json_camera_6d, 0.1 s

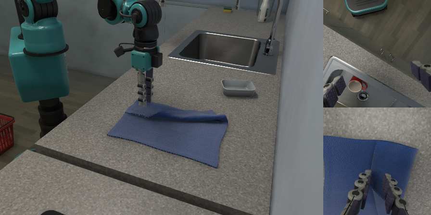R -50 -28 865, -3 86 52, 44 -45 78, 22. L -25 -525 1417, -3 86 52, -39 -49 78, 116. Camera 1405, 3 -86 -52
{"right": {"position": [-0.050, -0.028, 0.865], "rotation": [-0.899, -0.250, 0.359, 0.436, -0.451, 0.778], "gripper": 0.022}, "left": {"position": [-0.025, -0.525, 1.417], "rotation": [-0.919, 0.178, -0.352, -0.393, -0.487, 0.780], "gripper": 0.116}}

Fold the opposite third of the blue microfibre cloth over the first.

{"right": {"position": [0.012, -0.038, 0.871], "rotation": [-0.903, -0.248, 0.351, 0.429, -0.454, 0.781], "gripper": 0.027}, "left": {"position": [-0.023, -0.524, 1.417], "rotation": [-0.919, 0.176, -0.352, -0.392, -0.488, 0.780], "gripper": 0.116}}
